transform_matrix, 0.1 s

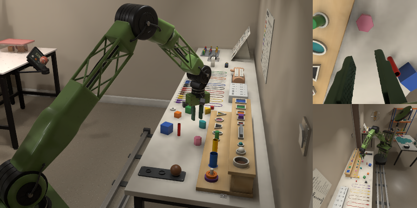R 935 57 122, 0 0 -100, -96 27 0, 31. Base. Camera -154 -983 826, 58 72 -38, 78 -63 0
matrix: -0.267 -0.964 -0.002 0.935 -0.964 0.267 -0.003 0.057 0.003 0.001 -1.000 0.122; gripper: 0.031
base: 0.000 0.000 0.000

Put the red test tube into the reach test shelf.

matrix: -0.127 -0.992 -0.001 0.922 -0.992 0.127 -0.003 0.106 0.003 0.001 -1.000 0.111
